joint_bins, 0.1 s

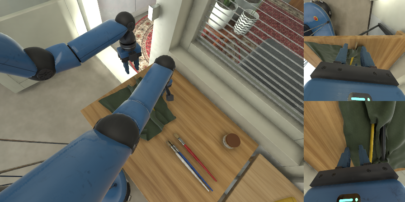R joints -24 37 42 -1 -78 -58, 591 10 23, 2 0 -100, -99 14 -2, 28. L joints 1 23 73 12 -99 -101, 566 181 67, -4 -20 -98, 98 -19 0, 40. Torso joints 724. Base. Camera 293 -200 679, 35 27 -90, 76 -65 9

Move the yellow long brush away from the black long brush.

128 128 127 128 129 128 76 128 128 128 128 128 128 109 128 128 128 128
